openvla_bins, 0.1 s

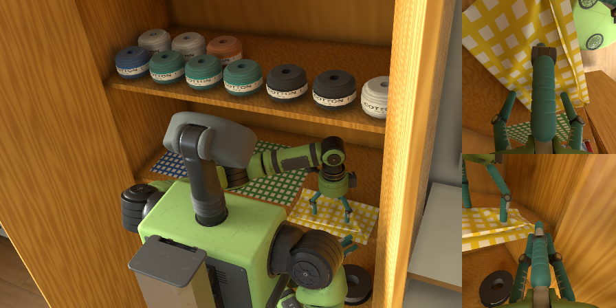R 325 244 1353, 88 -45 17, 11 -15 -98, 21. L 304 168 1462, 14 77 63, -45 61 -65, 98. Camera 1073, -13 -78 -61

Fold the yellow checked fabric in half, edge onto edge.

128 128 128 128 128 128 51 128 129 129 128 128 128 245
